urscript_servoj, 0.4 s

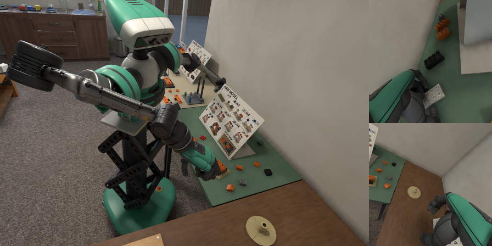R joints 15 130 -14 115 135 -40 -14, 422 -361 391, 0 0 -100, 94 35 0, 50, tips 15 14 124, 24 79 125, 7 79 125, -10 41 66, -21 39 59. L joints 37 71 -74 36 159 -45 -89, 374 666 0, 0 0 -100, -97 23 0, 27, tips 16 -18 107, 16 -76 108, 6 -44 74, -10 -40 66, -22 -39 60. Torso joints 340. Base. Camera 487 -772 884, -23 76 -60, 92 37 11
servoj([0.2677, 2.2650, -0.2478, 2.0139, 2.3588, -0.7007, -0.2425]) # right
rq_move(122) # right
set_thumb([0.015, 0.014, 0.124]) # right
set_index([0.024, 0.079, 0.125]) # right
set_middle([0.007, 0.079, 0.125]) # right
set_ring([-0.010, 0.041, 0.066]) # right
set_little([-0.021, 0.039, 0.059]) # right
servoj([0.6525, 1.2453, -1.2951, 0.6304, 2.7814, -0.7783, -1.5500]) # left
rq_move(184) # left
set_thumb([0.016, -0.018, 0.107]) # left
set_index([0.016, -0.076, 0.108]) # left
set_middle([0.006, -0.044, 0.074]) # left
set_ring([-0.010, -0.040, 0.066]) # left
set_little([-0.022, -0.039, 0.060]) # left
set_torso([0.340])
set_base([0.000, 0.000, 0.0000])

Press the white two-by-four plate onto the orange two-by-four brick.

servoj([0.2715, 2.2662, -0.2464, 2.0131, 2.3612, -0.7040, -0.2426]) # right
set_ring([-0.010, 0.041, 0.065]) # right
set_little([-0.020, 0.039, 0.059]) # right
servoj([0.6151, 1.2256, -1.2194, 0.6079, 2.7343, -0.7880, -1.5436]) # left
rq_move(182) # left
set_index([0.016, -0.075, 0.108]) # left
set_little([-0.021, -0.038, 0.060]) # left
set_torso([0.339])
set_base([0.000, 0.000, 0.0001])
